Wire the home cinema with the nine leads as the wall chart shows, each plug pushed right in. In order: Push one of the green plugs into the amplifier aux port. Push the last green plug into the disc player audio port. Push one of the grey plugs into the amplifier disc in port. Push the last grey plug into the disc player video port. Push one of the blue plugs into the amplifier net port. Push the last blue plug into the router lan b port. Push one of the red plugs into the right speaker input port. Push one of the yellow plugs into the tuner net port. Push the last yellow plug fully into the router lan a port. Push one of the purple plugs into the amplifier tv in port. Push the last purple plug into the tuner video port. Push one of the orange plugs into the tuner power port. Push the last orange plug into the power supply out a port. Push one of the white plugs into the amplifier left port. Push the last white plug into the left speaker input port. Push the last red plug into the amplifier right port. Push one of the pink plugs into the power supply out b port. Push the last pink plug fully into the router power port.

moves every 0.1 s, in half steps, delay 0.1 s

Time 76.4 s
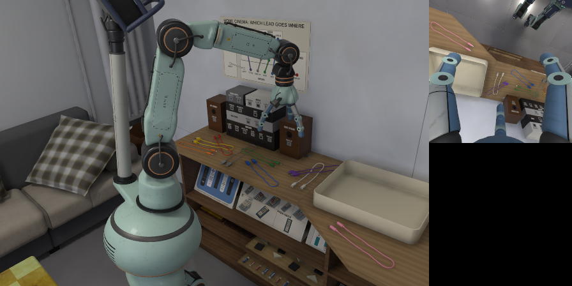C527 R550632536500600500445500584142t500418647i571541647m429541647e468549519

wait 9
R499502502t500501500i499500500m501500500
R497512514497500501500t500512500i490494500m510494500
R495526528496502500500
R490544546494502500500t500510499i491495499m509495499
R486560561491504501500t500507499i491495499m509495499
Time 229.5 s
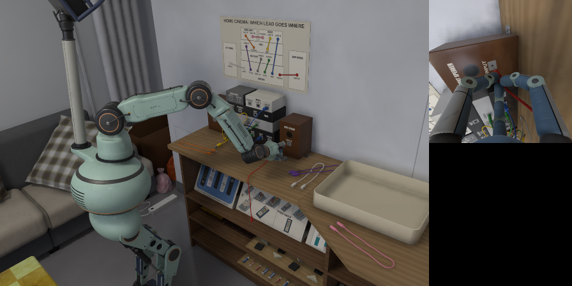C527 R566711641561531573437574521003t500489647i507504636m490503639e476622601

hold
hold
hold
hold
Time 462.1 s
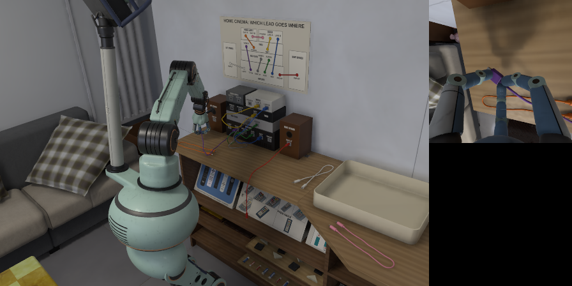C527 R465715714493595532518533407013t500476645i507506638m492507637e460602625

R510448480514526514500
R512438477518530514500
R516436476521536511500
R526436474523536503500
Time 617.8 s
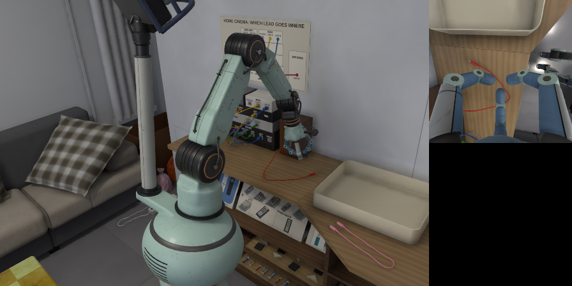C527 R578689580523597497408521466022t500481633i517510633m483510633e520566540

B496473500
B496475500
B496478500
B497482500
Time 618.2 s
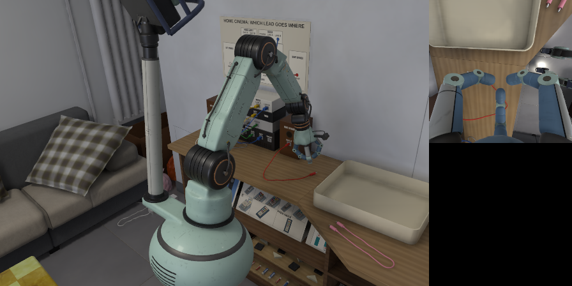C527 R585689570523597497408520466022t500481633i517510633m483510633e528566529

B498486500
B499490500
B499494500
hold
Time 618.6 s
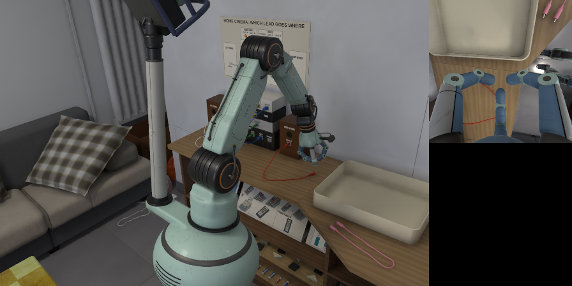C527 R588689566523597497408520466022t500481633i517510633m483510633e531566525

hold
hold
hold
hold
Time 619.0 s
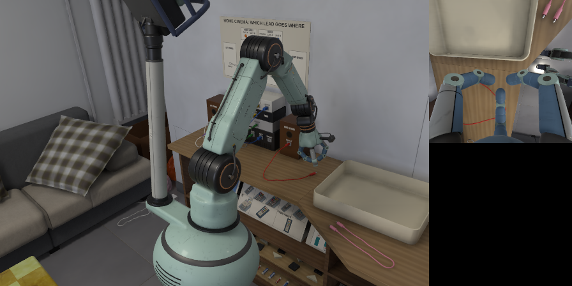C527 R588689567523597497408521466022t500481633i517510633m483510633e531566525

hold
hold
R501506518503498499500
R504512538505496498500
R504518558507492499500
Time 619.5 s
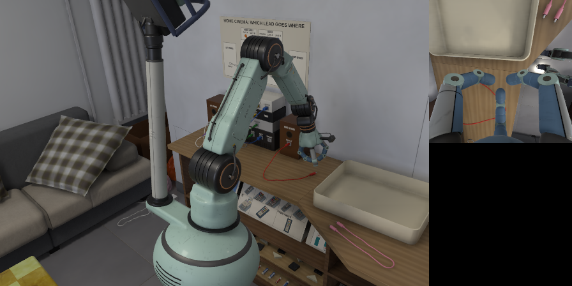C527 R588690569524597498409521465022t500481633i517510633m483510633e532567527

R506522571508492497500
R508530587511490494500
R508538596513490495500
R510550593512492496500
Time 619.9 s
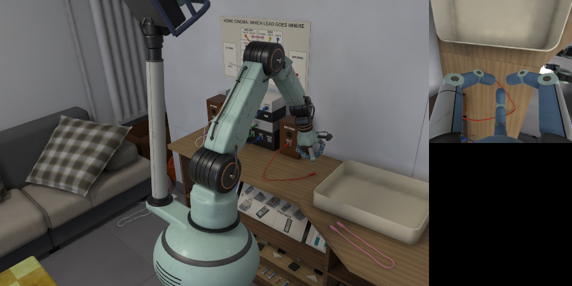C527 R590695586526596506412526461022t500481633i517510633m483510633e535576536

R513560579510494497500
R514566560507494499500
R514566540
R512560524
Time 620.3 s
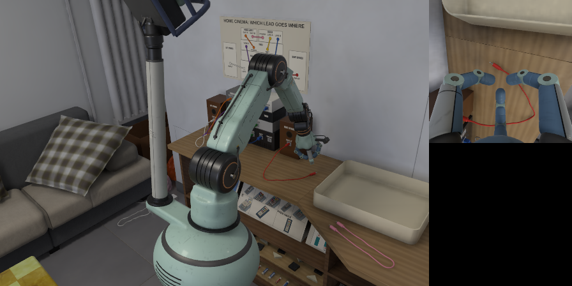C527 R592706600527596512414529458022t500481633i517510633m483510633e538586543

R511552515502500501500
R510540508
R507530505
R504516502
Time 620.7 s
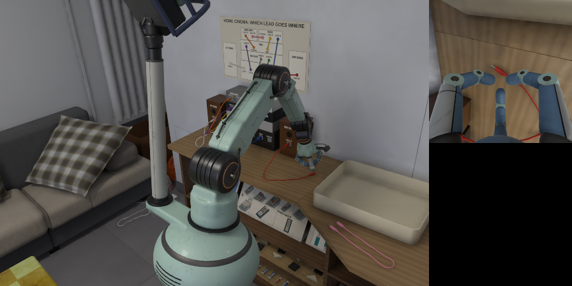C527 R595719604526596512414529458022t500481633i517510633m483510633e542597548

hold
hold
hold
Rt500488505
Rt500476509
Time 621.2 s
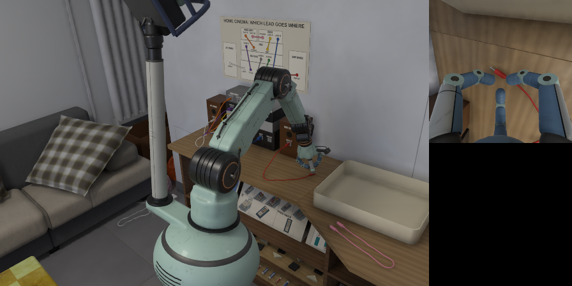C527 R595720605526596513414529458022t500481633i517510633m483510633e542597549

Rt500477508
Rt500482504
Rt500490501
hold
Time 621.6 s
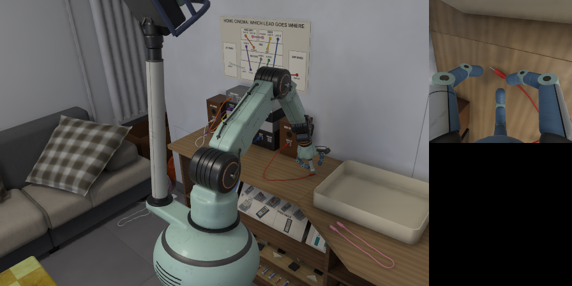C527 R595720605526596513414529458039t500456642i517510633m483510633e542597549

Rt500498500
Rt500501499
hold
hold
R497514503t500501499
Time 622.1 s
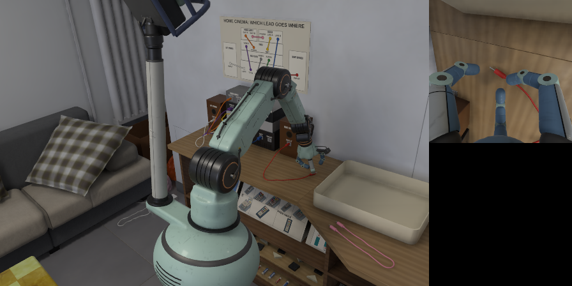C527 R595720605526596513414529458041t500452641i517510633m483510633e542597549

R493528506
R493536506
R495536502
R497528501
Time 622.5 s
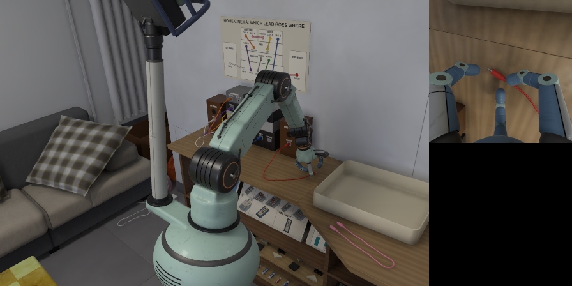C527 R594726605526596513414529458041t500453640i517510633m483510633e543601550

R499518502
R500510500
hold
hold
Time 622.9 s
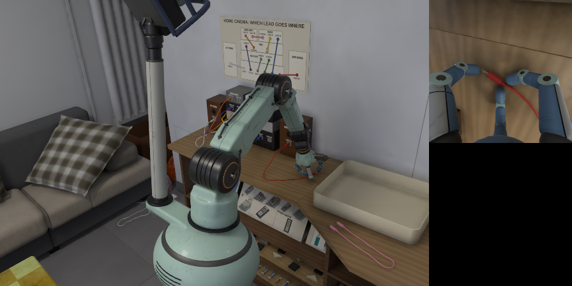C527 R594729606526596513414529458041t500453640i517510632m483509633e544604552

Ri493496502m507496502
hold
Ri493496501m507496501
Ri493496501m507496501
Ri493496501m508496501
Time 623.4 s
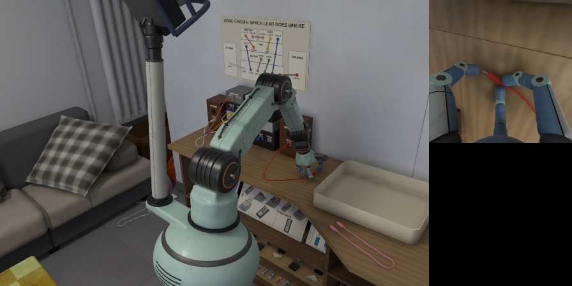C527 R594729605526596513414529458029t500453640i509505634m491505635e544604552

Ri492497500m508497500
Ri490497497m510497497
Rt500499501
hold
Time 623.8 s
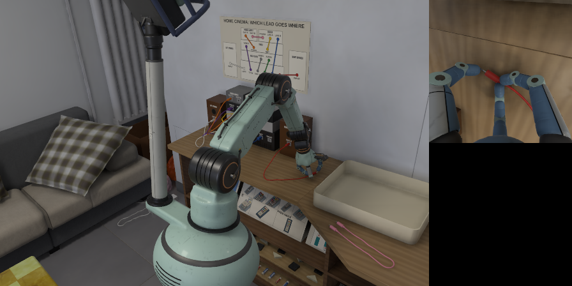C527 R594729605526596513414529458026t500453640i508502637m492502637e544603551

hold
R502492501
R502476501
R502462501
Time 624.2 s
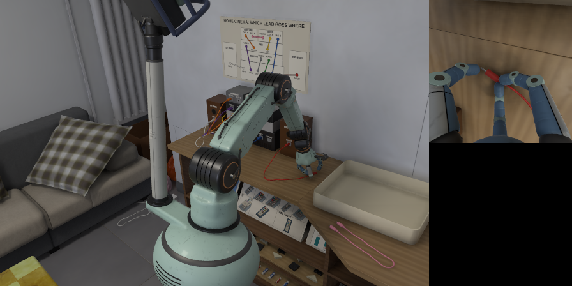C527 R594727606526596513414529458026t500452641i508502638m492502638e543603551

R500456500
R500460500
R500468500
R500484500
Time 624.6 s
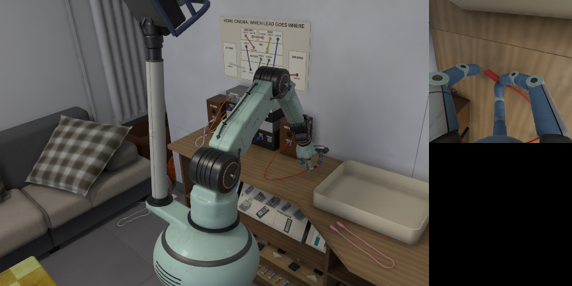C527 R594719605527596513414530458026t500452641i508502638m492502638e542597549

R499494502
hold
hold
Rt500503503
Rt500516502
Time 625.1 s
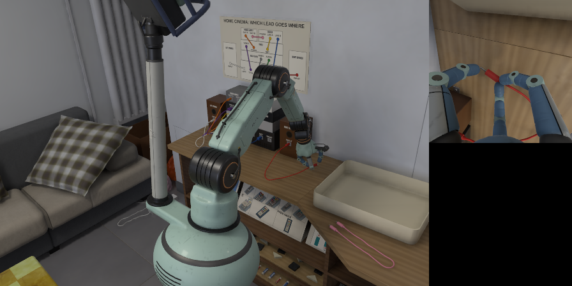C527 R594717606526596513414529458026t500452641i508502638m492502638e541595548

Rt500511505
Rt500513503
Rt500513502
Rt500513502
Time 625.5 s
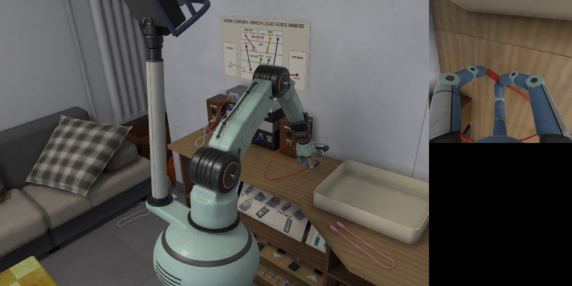C527 R594717606526596513414529458018t500464646i508502638m492502638e541595548

Rt500510502
Rt500509502
hold
hold
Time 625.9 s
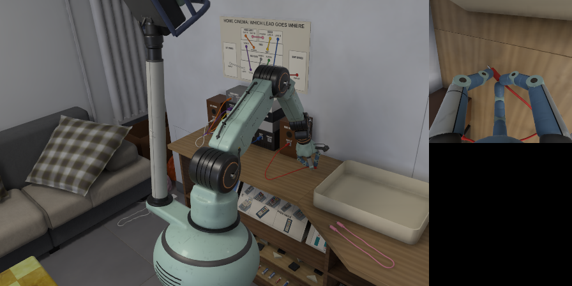C527 R594717606526596513414529458009t500478649i508502638m492502638e541595548

hold
hold
hold
hold
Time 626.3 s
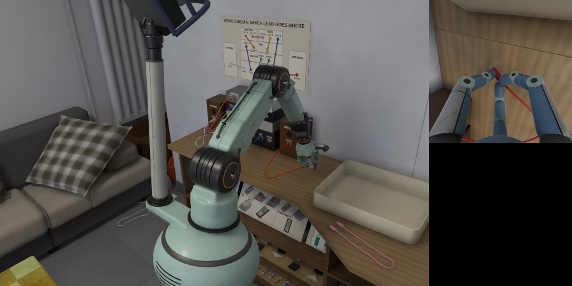C527 R594717606526596513414529458007t500481650i508502638m492502638e541595548

hold
hold
hold
Rt500506494
Rt500505494
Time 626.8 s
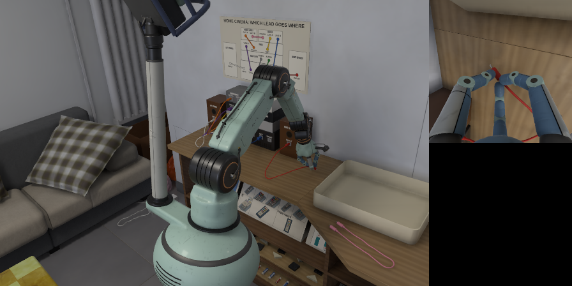C527 R594717606526596513414529458007t500481650i508502638m492502638e541595548

Rt500505494
Rt500506495
Rt500505498
Rt500504501
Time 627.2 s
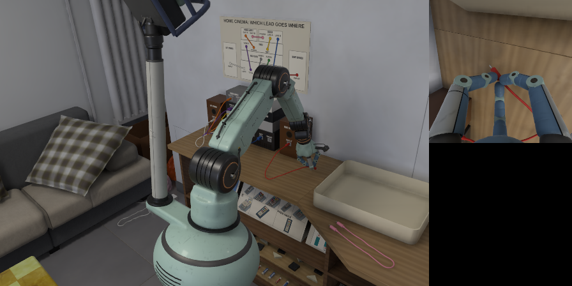C527 R594717606526596513414529458004t500486643i508502638m492502638e541595548

hold
hold
hold
hold
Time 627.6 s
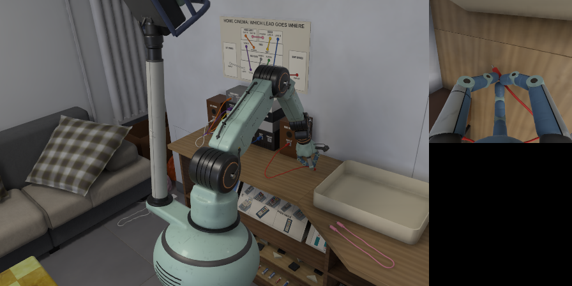C527 R594717606526596513414529458003t500488645i508503638m492503638e541595548

hold
R489490500504500502500
R478476500508500501500
R468462500513500501500
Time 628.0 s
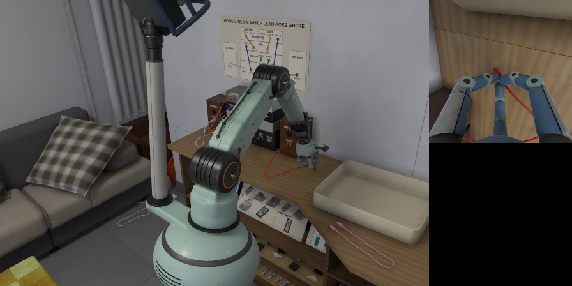C527 R592716606526595515414530459003t500488645i508503638m492503638e540592547

R458454502514498502500
R445446508522496500500
R436442515526494500500
R427448524529490499500
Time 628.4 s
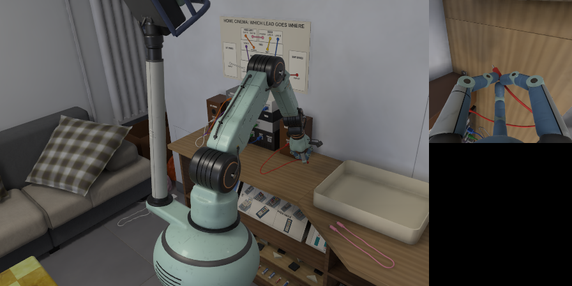C527 R584707607526593526414534461003t500488645i508503638m492503638e535583543

R425460536529488497500
R425472545530486495500
R422482553532484496500
R420494558533488498500
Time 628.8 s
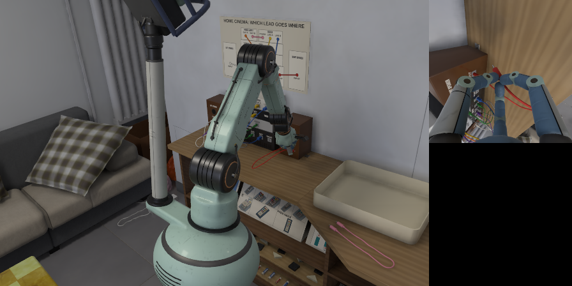C527 R569697615525584547419545463003t500488645i508503638m492503638e528575540

R425502562533492498500
R432514565533496498500
R442526569532498500500
R450536575531500498500
